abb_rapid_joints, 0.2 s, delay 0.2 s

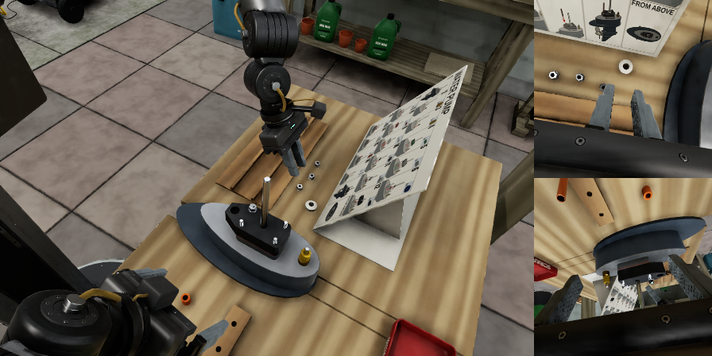R joints 60 22 -59 116 -81 -24 94, 466 -7 992, 17 56 -81, -96 29 0, 110. L joints 93 58 -123 113 -40 -25 -56, 527 366 911, 43 -9 -90, -20 -98 0, 23. Torso joints 803. Base. Camera 602 -128 1468, -18 61 -77, 94 34 5
T_ROB_R: MoveAbsJ [59.9,21.8,-59.1,116.4,-81.0,-24.4,94.5], vmax, fine, tool0;
T_ROB_R: g_MoveTo 109.6;
T_ROB_L: MoveAbsJ [93.3,57.8,-122.5,112.8,-40.1,-25.5,-56.1], vmax, fine, tool0;
T_ROB_L: g_MoveTo 22.9;
Set_torso [802.6];
Set_base [0.0,0.0,0.0];

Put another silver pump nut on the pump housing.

T_ROB_R: MoveAbsJ [59.6,21.9,-59.2,116.2,-80.7,-24.6,93.9], vmax, fine, tool0;
T_ROB_L: MoveAbsJ [84.4,56.8,-123.7,102.7,-29.2,-23.9,-64.5], vmax, fine, tool0;
Set_torso [805.3];
